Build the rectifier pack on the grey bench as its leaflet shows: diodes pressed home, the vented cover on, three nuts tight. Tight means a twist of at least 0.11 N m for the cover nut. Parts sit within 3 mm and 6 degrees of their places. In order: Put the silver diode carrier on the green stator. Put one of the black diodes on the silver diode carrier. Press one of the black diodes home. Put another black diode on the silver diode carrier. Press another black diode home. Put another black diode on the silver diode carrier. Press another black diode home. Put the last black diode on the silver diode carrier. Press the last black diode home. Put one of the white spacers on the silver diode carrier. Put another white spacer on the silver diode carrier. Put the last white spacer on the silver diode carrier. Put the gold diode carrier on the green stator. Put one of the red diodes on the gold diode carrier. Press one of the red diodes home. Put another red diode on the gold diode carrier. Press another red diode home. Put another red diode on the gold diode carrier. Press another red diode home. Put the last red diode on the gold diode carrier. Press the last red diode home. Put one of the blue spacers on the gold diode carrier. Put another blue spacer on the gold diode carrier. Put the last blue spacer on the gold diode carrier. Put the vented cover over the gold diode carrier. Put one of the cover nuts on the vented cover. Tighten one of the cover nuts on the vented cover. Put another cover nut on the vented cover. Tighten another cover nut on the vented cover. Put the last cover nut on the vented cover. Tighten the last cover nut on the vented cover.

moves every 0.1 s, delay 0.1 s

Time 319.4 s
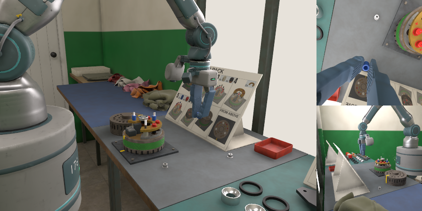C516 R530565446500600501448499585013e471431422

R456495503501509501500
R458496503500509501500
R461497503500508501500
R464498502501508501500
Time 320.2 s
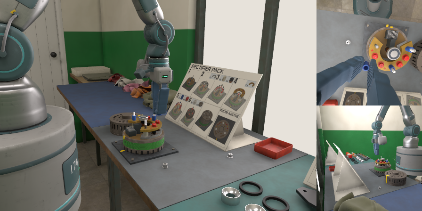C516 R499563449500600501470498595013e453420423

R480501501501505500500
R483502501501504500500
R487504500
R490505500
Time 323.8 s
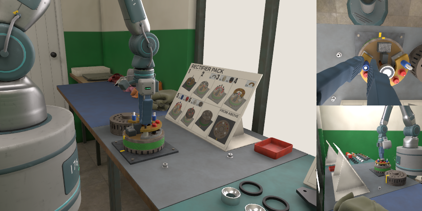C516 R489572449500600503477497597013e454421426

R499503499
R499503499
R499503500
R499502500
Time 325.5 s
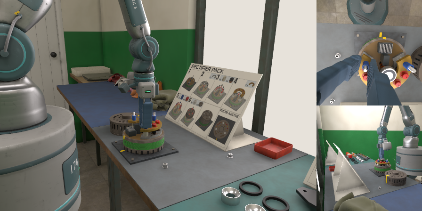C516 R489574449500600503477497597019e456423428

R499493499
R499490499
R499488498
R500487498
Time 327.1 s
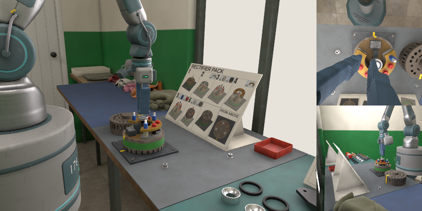C516 R487564455500600503477497597019e447418425

R488496530
R486498534501500500531
R484499538
R483500541501501500500
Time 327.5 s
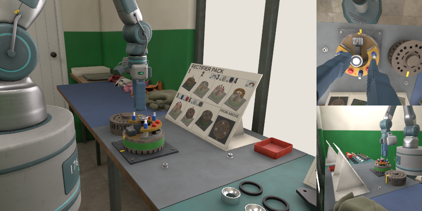C516 R482563469500600503477497597049e444419431

R483503544
R482505545501500501500
R482508544
R483510542
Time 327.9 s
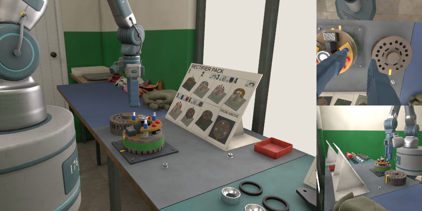C516 R475565488499600503477497597050e442422441

R484512538
R486512534
R488513528
R490514523502501500500
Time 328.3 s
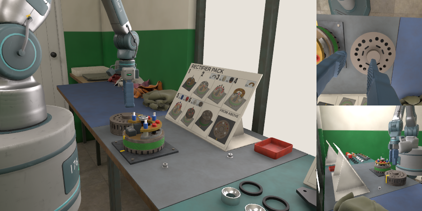C516 R469571504499600503477497597050e441428453

R492514516
R494514511
R497514505
R499512502
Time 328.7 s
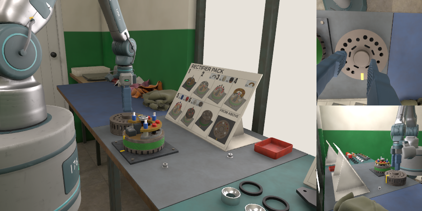C516 R466577511499600504478496598050e441434460

R500506500
hold
hold
hold
hold
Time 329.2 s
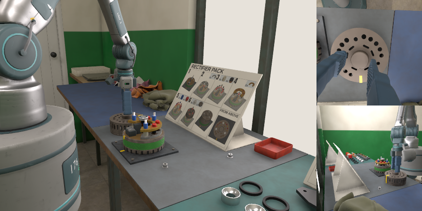C516 R466580512499600504478495597050e442436462

R499500499
R499502499
R498503499500500501500
R498504498
R499505498
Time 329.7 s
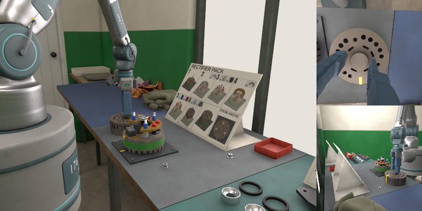C516 R466581512498600504478495598050e442437463

R499506498
R499505499
R499504499
R499503499
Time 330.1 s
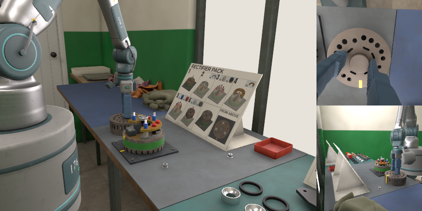C516 R466584511498600504478495598050e443438464

hold
R499500499
hold
hold
R500499499
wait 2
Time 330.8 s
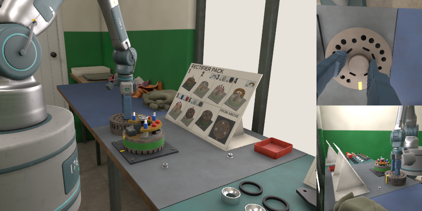C516 R466585511498600504478495597050e444439465

R499499499500500500494
hold
hold
hold
hold
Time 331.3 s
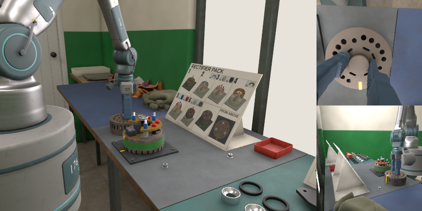C516 R466585511498600504478495598044e444439465

hold
R499499499500500500491
hold
hold
hold
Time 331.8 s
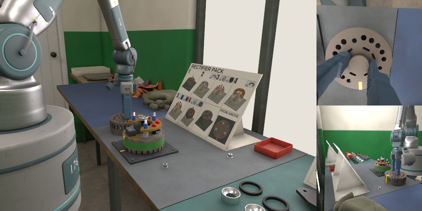C516 R466585511498600504478496598043e444439465

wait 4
R499498499
R499496499
R499494499
R500493498500500500490
R500492498
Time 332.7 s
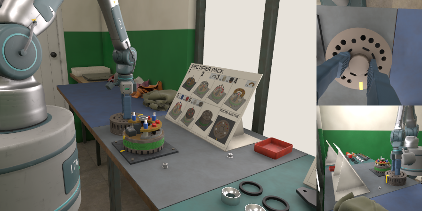C516 R466585511498600504478495597043e444439465

R499491499
R499491500
R499492499
hold
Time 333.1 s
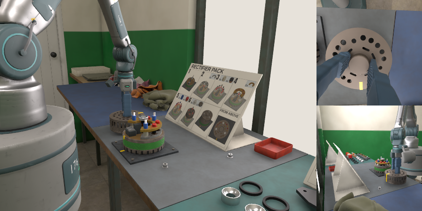C516 R466582511498600504478495598043e443437463

hold
hold
R499495499500497499500
R498492499500494499500
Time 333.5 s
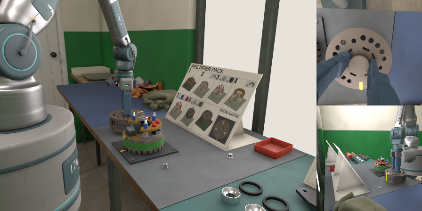C516 R466581511498600504478495597043e443437463

R497491499500490500500
R496492498500487500500
R496491498500484500500
R496490497500482500500
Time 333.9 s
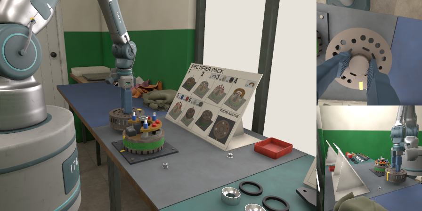C516 R465579511498600504465495594043e442435462

R496489497500482500500
R496489496499482500500
R496488496499482500500
R497486496500482500500
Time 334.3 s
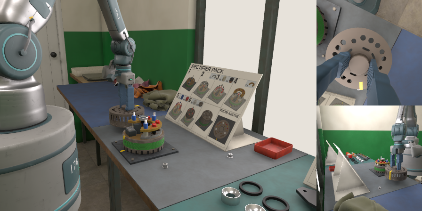C516 R464576510497600504444495583043e440433459

R497485495500481500500
R497485495500481500500
R498484495500482500500
R498483494500482500500
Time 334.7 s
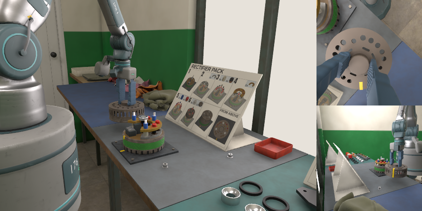C516 R463570509496600503421495561043e438429456

R498481494500481499500
R498479493499481499500
R499478493499482500500
R500478491500482500500
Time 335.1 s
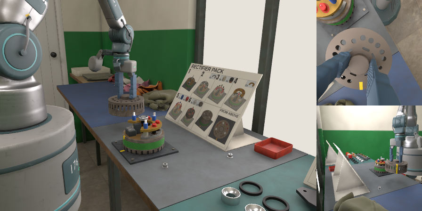C516 R462563507496600501407496536043e436425451

R502478489500482500500
R503478487500481500500
R504480484499481500500
R505482481499482499500
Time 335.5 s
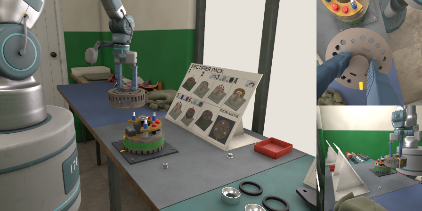C516 R463554503495600500401495509043e434421444

R507485478500482499500
R509488476500482499500
R510492474499482500500
R510495473499481500500
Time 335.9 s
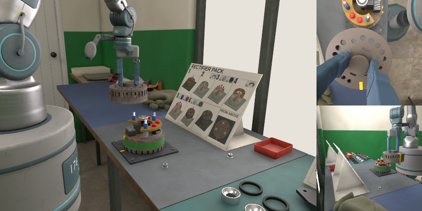C516 R466548494496600499402496481043e432417437

R510496473500481499500
R510497474500482499500
R510498475499482499500
R510498476499482500500
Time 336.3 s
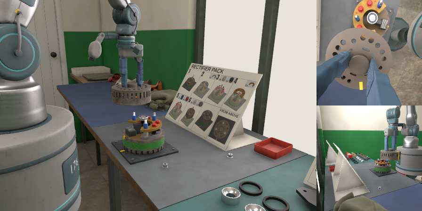C516 R470548484496600498409496458043e433415431

R510498477500481500500
R510498477500481499500
R510499478500482499500
R510499480500482499500
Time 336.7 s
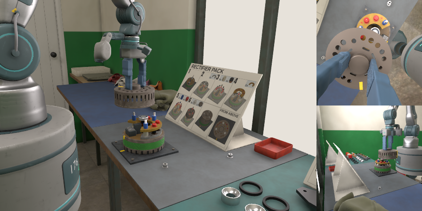C516 R475548473497600497427496431043e433414427

R510500481499482499500
R509500481499482499500
R509499483500481499500
R509499485500481500500
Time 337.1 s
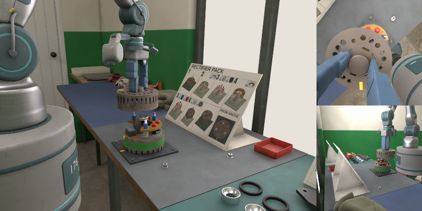C516 R480548465498600496449496414043e434413424

R508500486500482500500
R508500487500482499500
R507500488500481499500
R507500490500481499500
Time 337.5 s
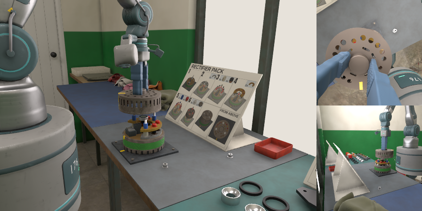C516 R484549460500600496475496403043e436413422

R507501492500482500500
R506501492500483500500
R505501493500484499500
R504501494500486499500
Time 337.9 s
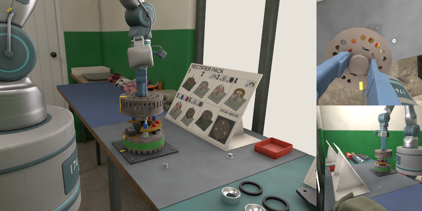C516 R487550456501600496502496400043e437414421

R503501495500490500500
R503501495500494500500
R501500496501497500500
hold
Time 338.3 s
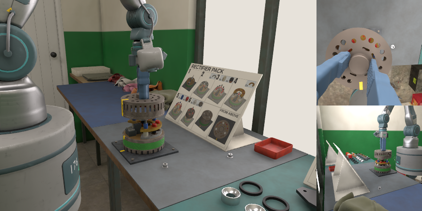C516 R489552454502600496518495402043e439414421

hold
hold
hold
R499500500
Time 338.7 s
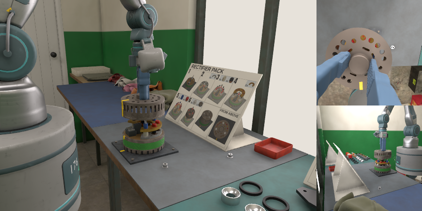C516 R489552454502600496519496402043e438414421

R499501500
R499503500
R499503500
R499503500
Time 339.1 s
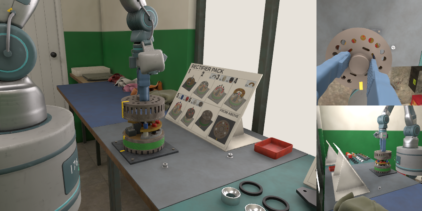C516 R489554454502600496519496402043e439414422

R499503500
R499504500
R499504500
R499504500
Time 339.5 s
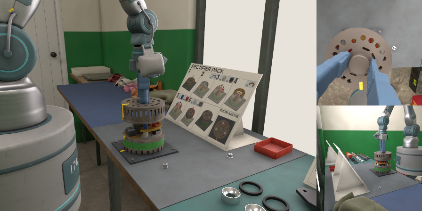C516 R489556455502600496519496402043e441415423

R499504499
R499503498
R499503498
R499504499
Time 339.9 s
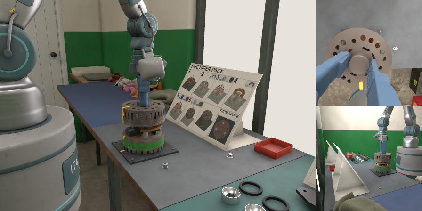C516 R489558455502600496519496402043e443416424

R499504499
R499503499
R499503499
R499504499
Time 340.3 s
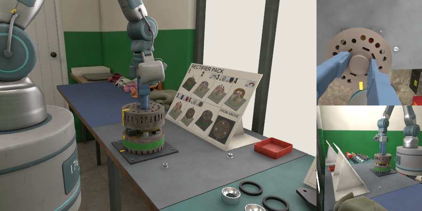C516 R489561455502600496519496402043e445417426

R499504499
R499504499
R499504499
R499504499
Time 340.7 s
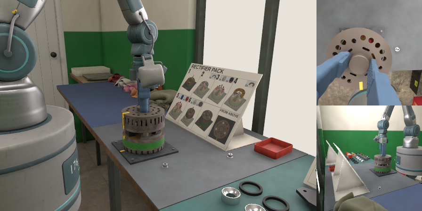C516 R489564455502600496519496402043e446418427

R499503499
R499502499
hold
R499499499
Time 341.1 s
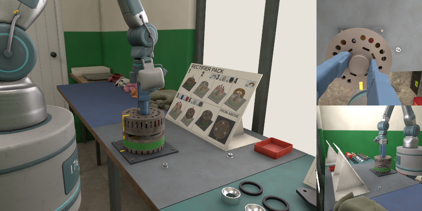C516 R489566455502600496519496402043e448419428

hold
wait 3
R500498500500499500500
R500499500
R500499499500500500500
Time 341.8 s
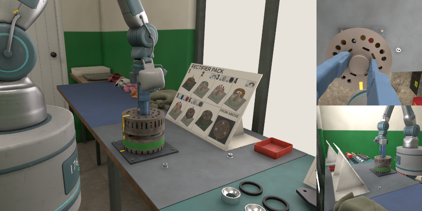C516 R489566455502600496520496402043e448419428

R499499499
R499499499
R499500499
R499500499
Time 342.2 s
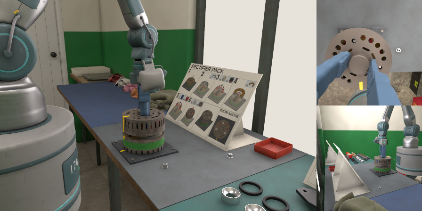C516 R489566455502600496519496402043e449420429

R499500499
hold
R499499499
R499500499
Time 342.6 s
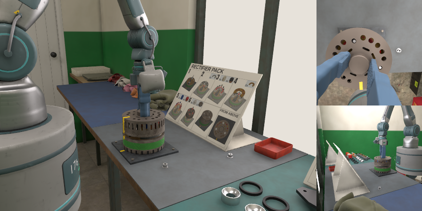C516 R489567455502600496520496402043e449420429

R499501499
R499501499
R499500499
R499500499
